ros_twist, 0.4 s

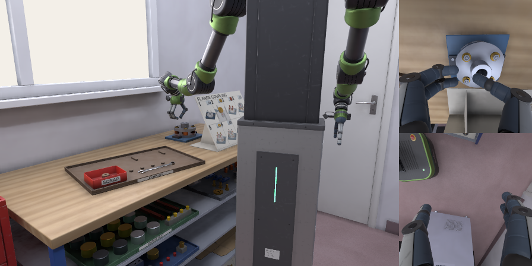R 600 -221 45, 0 0 -100, 100 0 0, 126, tips 0 -75 146, 12 74 147, -12 74 147. L 491 634 119, 1 -1 -100, 93 -37 2, 22, tips 0 20 130, 12 -19 131, -12 -19 131. Base. Camera -1059 -91 436, 91 35 -23, 36 -93 -1

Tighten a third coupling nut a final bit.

right_twist: {linear: {x: 0.000, y: 0.000, z: 0.000}, angular: {x: 0.00, y: 0.00, z: 0.00}}
right_gripper: {position: 0.126}
right_thumb: {thumb_x: 0.000, thumb_y: 0.000, thumb_z: 0.000}
right_index: {index_x: 0.000, index_y: 0.000, index_z: 0.000}
right_middle: {middle_x: 0.000, middle_y: 0.000, middle_z: 0.000}
left_twist: {linear: {x: 0.014, y: 0.032, z: -0.003}, angular: {x: 0.01, y: 0.03, z: 0.65}}
left_gripper: {position: 0.022}
left_thumb: {thumb_x: 0.000, thumb_y: 0.000, thumb_z: 0.000}
left_index: {index_x: 0.000, index_y: 0.000, index_z: 0.000}
left_middle: {middle_x: 0.000, middle_y: 0.000, middle_z: 0.000}
cmd_vel: {linear: {x: 0.000, y: 0.000}, angular: {z: 0.000}}
